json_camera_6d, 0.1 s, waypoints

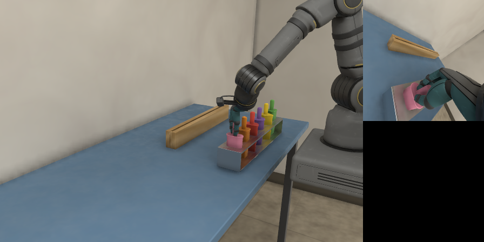R 168 33 998, 0 94 33, 1 -33 94, 8, tips 13 29 104, 20 49 105, 5 50 105. Base. Camera 452, 1 -95 -30
{"arm": {"position": [0.168, 0.033, 0.998], "rotation": [-1.000, -0.008, 0.008, 0.010, -0.334, 0.942], "gripper": 0.008, "thumb": [0.013, 0.029, 0.104], "index": [0.020, 0.049, 0.105], "middle": [0.005, 0.050, 0.105]}, "base": [0.000, 0.000, 0.000]}

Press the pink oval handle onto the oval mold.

{"arm": {"position": [0.170, 0.031, 0.997], "rotation": [-1.000, -0.002, 0.011, 0.011, -0.332, 0.943], "gripper": 0.000, "thumb": [0.014, 0.038, 0.101], "index": [0.019, 0.045, 0.104], "middle": [0.005, 0.045, 0.103]}, "base": [0.000, 0.000, 0.000]}
